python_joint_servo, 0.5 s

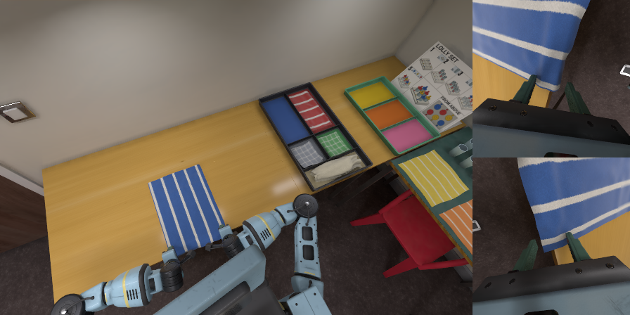R joints 120 37 -94 137 -123 93 10, 434 -122 824, 46 0 -89, 89 0 46, 57. L joints 119 35 -92 136 -123 94 11, 435 109 826, 46 0 -89, -89 -1 -46, 57. Torso joints 308. Base. Camera 246 -46 1943, 41 -22 -89, -41 -91 4
right.servo_j([2.092, 0.649, -1.635, 2.393, -2.149, 1.623, 0.173])
right.gripper.move(0.057)
left.servo_j([2.080, 0.607, -1.611, 2.367, -2.138, 1.642, 0.184])
left.gripper.move(0.057)
torso.move(0.308)
base.move(0.000, 0.000, 0.000)

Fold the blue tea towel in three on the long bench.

right.servo_j([2.098, 0.650, -1.684, 2.420, -2.290, 1.629, 0.210])
right.gripper.move(0.047)
left.servo_j([2.081, 0.594, -1.657, 2.391, -2.277, 1.664, 0.221])
left.gripper.move(0.049)
